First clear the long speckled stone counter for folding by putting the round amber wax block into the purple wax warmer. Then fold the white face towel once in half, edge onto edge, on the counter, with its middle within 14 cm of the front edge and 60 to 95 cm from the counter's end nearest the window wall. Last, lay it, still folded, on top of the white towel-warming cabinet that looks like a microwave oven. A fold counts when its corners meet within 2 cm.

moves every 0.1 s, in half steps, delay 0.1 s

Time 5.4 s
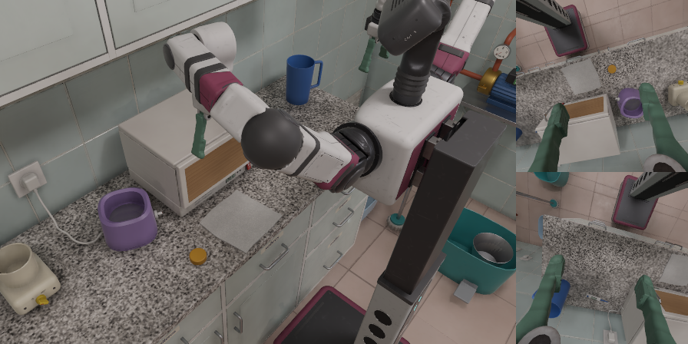C544 R589661537500600500434500425100e648598532 L484645424500600500434500425100e508598370

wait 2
L496504499500496500500
L491512498501490502500
L485520498501482502500
L479528498501476504500
L472536498502470506500
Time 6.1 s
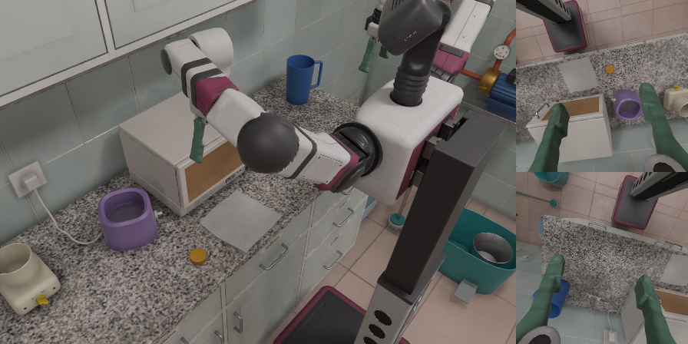C544 R590661537500600500434500425100e648598532 L482648424499600500440499420100e507600370

L468542499502464506500
L464550498504458505500
L463556496506454507500
L462562497507450508500
L462570497509444508500
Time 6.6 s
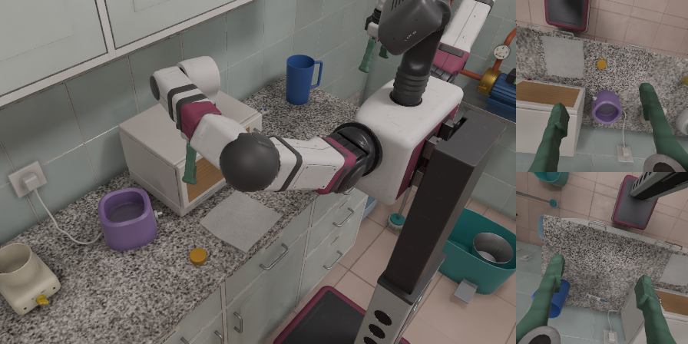C544 R590661537500600500434500425100e648598532 L473661423494600502472500404100e501608368

L464576498512440507500
L465578500515436508500
L466580500517434508500e483558486
L471582500519432507500e486562481
L476584503523430506500
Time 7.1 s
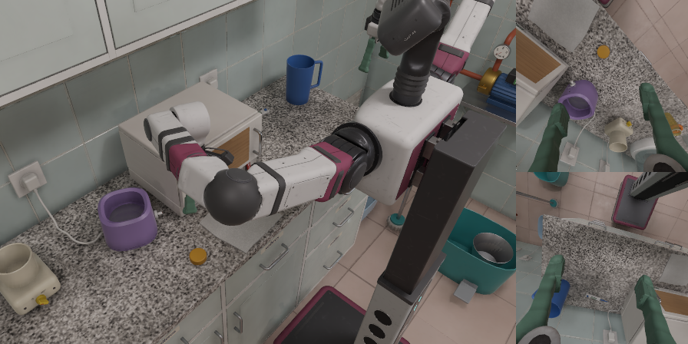C544 R589661537500600500434500425100e648598532 L462684422484598508535514407100e495622364

L480584504526430505500
L487584504528430502500
L492580502531430499500
L497576505533430499500
L502572506535432498500
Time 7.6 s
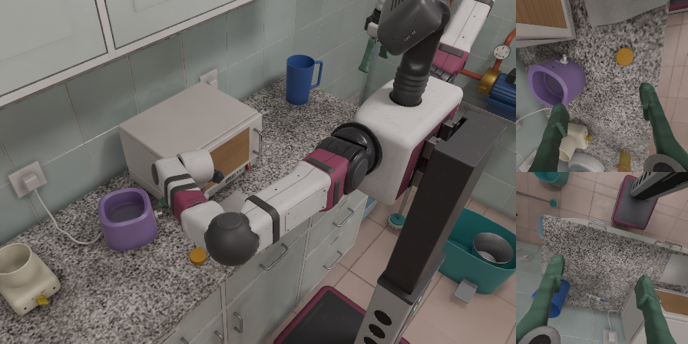C544 R589661537500600500434500425100e648598532 L458707423473594519583533455100e494642359

L504566507536434495500
L510560505536438494500
L512552505536440494500
L514546504537444491500
L516542506537450491500
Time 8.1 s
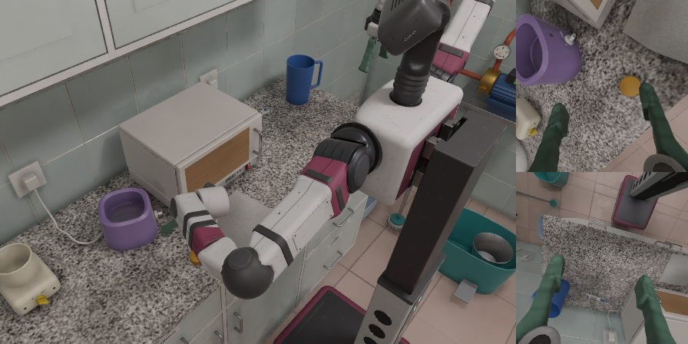C544 R589661537500600500434500425100e648598532 L460724425462587531592532522100e501659354

L516536506533454490500
L516530506531458491500
L516526504529464491500
L513520502525470493500
L511516503521474492500
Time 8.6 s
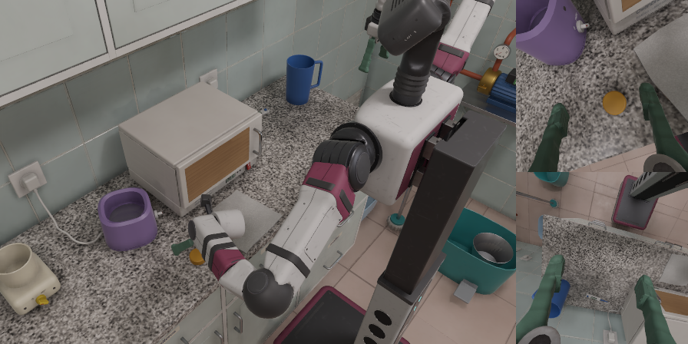C544 R589661537500600500434500425100e648598532 L464733426455580540577512563100e510670351

L509512503517480493500
L509510502512484497500
L506506500508490498500
L502502499504496499500
L500500500
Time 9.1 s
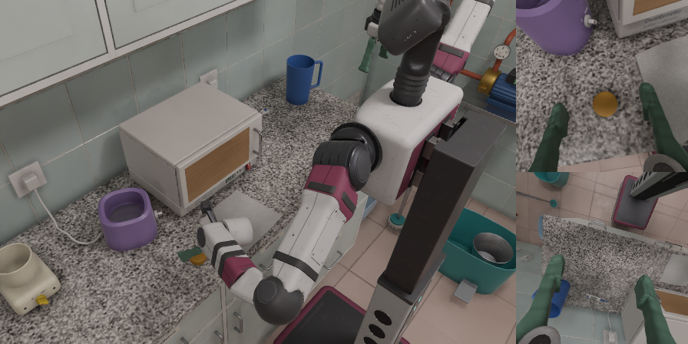C544 R589661537500600500434500425100e648598532 L466736426452577542566500575100e514675351

hold
hold
L492512507500500500488
L484526511500500500478
L485530513
L487526512
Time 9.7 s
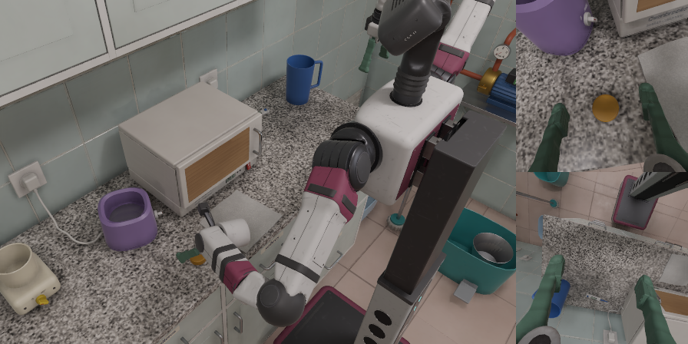C544 R590661537500600500434500425100e648598532 L464740428452577542566500575097e516680353

L493516506
hold
L500500500
hold
hold
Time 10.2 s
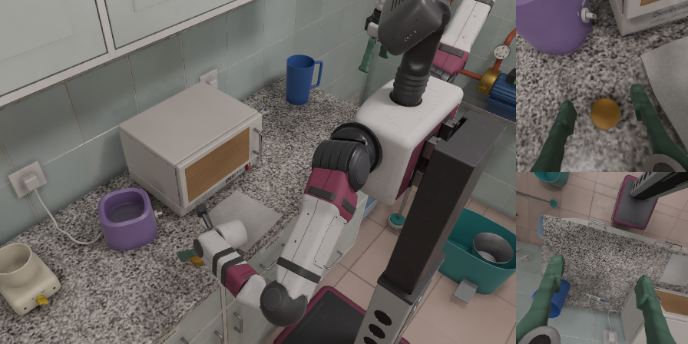C544 R589661537500600500434500425100e648598532 L463742429452577542566500575078e518685355

hold
L500514500
L500528500
L500530500
L500526500
L500516500
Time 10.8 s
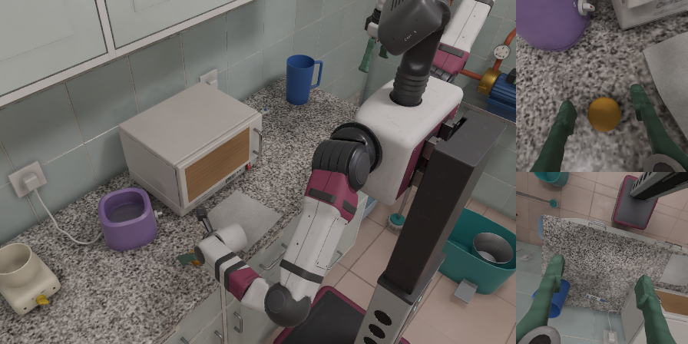C544 R589661537500600500434500425100e648598532 L463746429452577542566500575078e520689357

hold
hold
L499500498500500500463
hold
hold
hold
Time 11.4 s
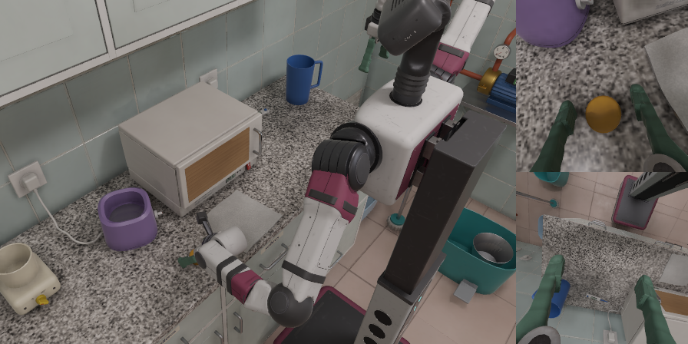C544 R589661537500600500434500425100e648598532 L463749429452577542566500575078e521691358

hold
hold
hold
hold
hold
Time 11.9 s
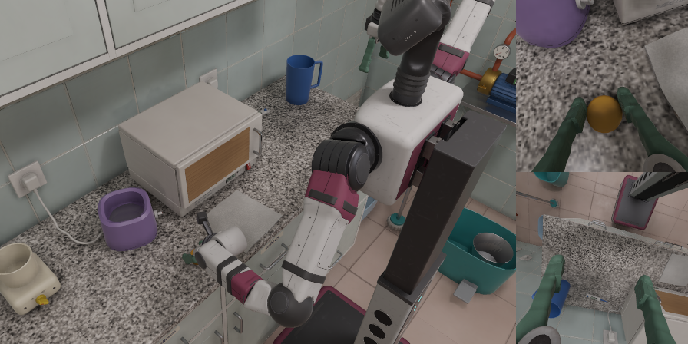C544 R589661537500600500434500425100e648598532 L463749429452577542566500575044e521691358

hold
L493474504
L482446510
L465428517500494500500
L451422523500490500500
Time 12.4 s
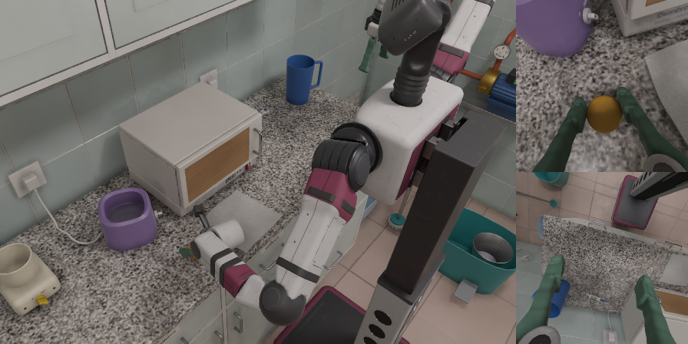C544 R590661537500600500434500425100e648598532 L460742430451577542566500575043e517687357

L436426530500484500500
L424432533500478500500
L419440535500476500500
L417446537500478500500
L413458538500484500500
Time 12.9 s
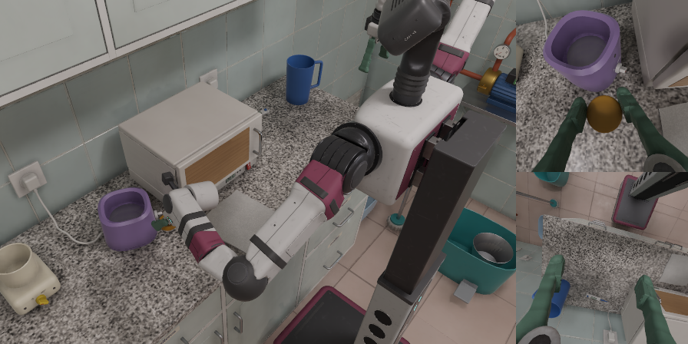C544 R589661537500600500434500425100e648598532 L443724438446577534553500585043e499681366

L409472539501488502500
L408490542
L413502543
L431506533
L454506522
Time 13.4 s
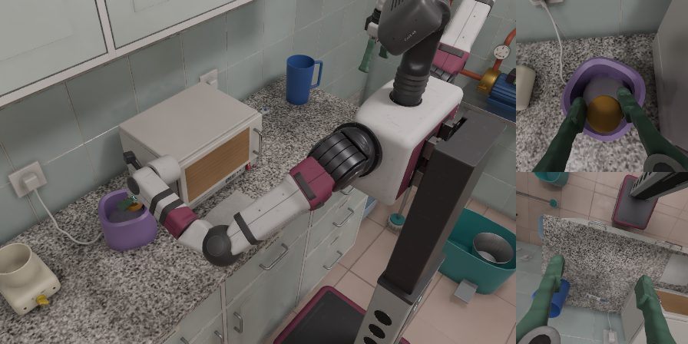C544 R589661537500600500434500425100e648598532 L416718450443577529545499589043e487684387

L478504509
L494502502
hold
hold
L496522501
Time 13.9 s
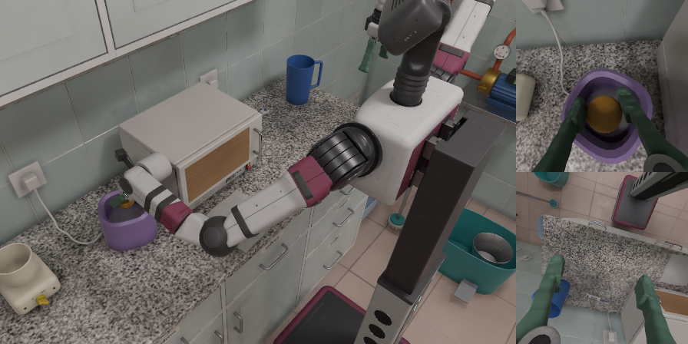C544 R590661537500600500434500425100e648598531 L412719452442576529545500589043e485684393

L492542502
L494550502
L498548501
L500544500
L502538499500500500514
